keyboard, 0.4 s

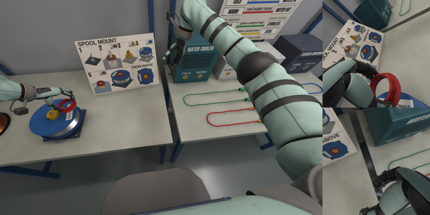R 34 345 480, -67 62 -41, 53 79 32, 50, tips 13 8 105, 20 71 105, 5 71 106. L -412 442 316, 1 100 1, -56 1 -83, 52, tips 13 -8 104, 20 -73 106, 5 -73 105. Base. Camera 609, 1 83 56, 100 -1 0

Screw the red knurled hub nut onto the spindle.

R> x1 L> a76 f11 s15 q8 x14
